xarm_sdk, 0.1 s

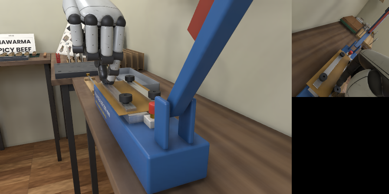R 518 -26 103, -1 0 -100, 17 -99 0, 6, tips 21 46 176, 22 85 178, 9 62 98, -14 57 88, -30 57 79. Base. Camera 411 -507 205, 37 88 -31, 92 -39 0
arm.set_servo_cartesian([517.9, -26.1, 103.5, -179.9, 0.5, 9.8])
arm.set_gripper_position(35)
arm.move_thumb(21.3, 46.2, 176.4)
arm.move_index(22.2, 84.6, 178.3)
arm.move_middle(9.5, 61.8, 97.9)
arm.move_ring(-14.2, 57.3, 87.7)
arm.move_little(-29.7, 57.0, 78.8)
base.move(0.0, 0.0, 0.0)

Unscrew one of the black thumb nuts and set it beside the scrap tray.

arm.set_servo_cartesian([518.2, -26.1, 106.5, -180.0, 0.4, 19.6])
arm.set_gripper_position(0)
arm.move_thumb(22.3, 56.2, 173.9)
arm.move_index(23.8, 74.6, 174.7)
arm.move_middle(9.5, 61.8, 94.0)
arm.move_ring(-14.2, 58.3, 83.7)
arm.move_little(-29.7, 58.0, 75.9)
base.move(0.1, 0.1, 0.0)
